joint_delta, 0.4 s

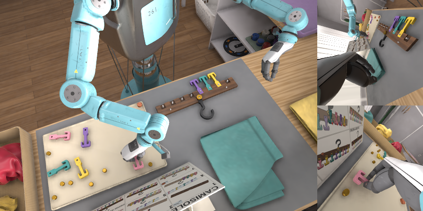R joints 39 54 -44 88 38 -113 143, 401 -486 43, 0 0 -100, -55 -84 0, 0, tips 15 35 124, 16 54 125, 7 44 63. L joints 65 15 -38 50 86 -74 -106, 634 97 147, 44 -25 -86, 34 94 -10, 10, tips 15 -34 124, 21 -59 125, 4 -59 125. Torso joints 320. Base. Camera 651 -587 880, -34 35 -87, 77 63 -5

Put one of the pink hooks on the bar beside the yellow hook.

R505518473570495499476500t503521492i504480490m500501499 L499499500498500501498501t500500500i500500500m500500500 T501
